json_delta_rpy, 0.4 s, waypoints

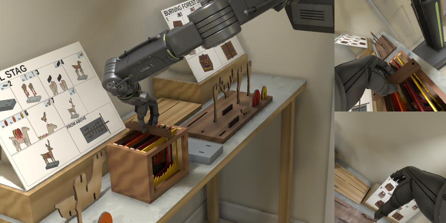R 474 -25 519, 0 0 -100, 100 0 0, 81, tips 13 -10 103, 18 89 104, 3 89 105, -11 90 102, -24 88 86. L 365 469 172, 0 -1 -100, -1 100 -1, 19, tips 12 -22 105, 20 -53 106, 5 -53 105, -8 -35 47, -18 -35 43. Base. Camera -469 1533 763, 54 -75 -38, -82 -57 -5

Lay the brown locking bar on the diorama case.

{"right": {"position": {"x": -0.1, "y": 0.1, "z": 0.0}, "rotation": {"roll": 0.1, "pitch": 0.0, "yaw": 0.0}}, "left": {"position": {"x": -0.5, "y": 1.9, "z": -4.1}, "rotation": {"roll": 0.2, "pitch": 0.5, "yaw": 0.5}, "grip": 0.05, "thumb": {"thumb_x": 2.3, "thumb_y": -19.1, "thumb_z": -5.8}, "index": {"index_x": -1.6, "index_y": 10.8, "index_z": -3.8}, "middle": {"middle_x": -0.2, "middle_y": 7.7, "middle_z": -3.0}, "ring": {"ring_x": -0.1, "ring_y": -0.1, "ring_z": -0.3}, "little": {"little_x": 0.6, "little_y": 0.8, "little_z": 0.7}}, "base": {"forward": 0.0, "left": -0.1, "turn_left": 0.0}}
